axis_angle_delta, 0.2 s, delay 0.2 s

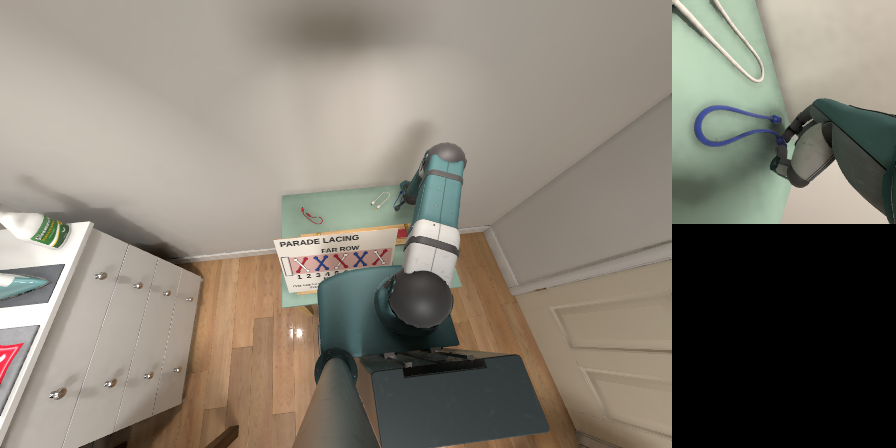R 617 -271 12, 8 -50 -86, 99 16 1, 1, tips 18 34 106, 18 57 108, 7 44 64. Base. Head -6 63. Camera 3 167 965, 45 -4 -89, -10 -100 0

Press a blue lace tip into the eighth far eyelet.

position: 0.0 0.0 2.1; gripper: 0.0; thumb: 0.0 0.1 -0.1; index: 0.1 -0.3 -0.2; middle: 0.0 0.1 0.1
base: 0.0 0.0 0.0
